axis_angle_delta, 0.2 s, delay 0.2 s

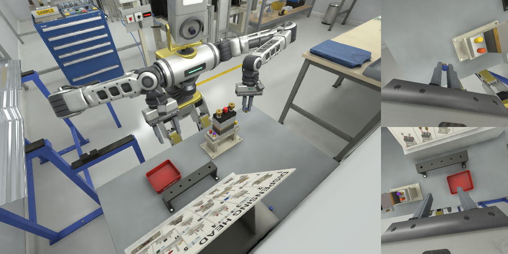R 320 -267 223, 34 0 -94, -1 -100 -1, 60. L 322 142 131, 22 -15 -96, -57 -82 -1, 13. Base. Camera 722 -428 714, -58 36 -73, 57 82 -5

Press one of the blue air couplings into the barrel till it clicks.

right position: 0.0 0.0 0.0
left position: -5.5 -7.3 3.8; rotation: -0.03 0.03 1.00 14.6; gripper: 0.0
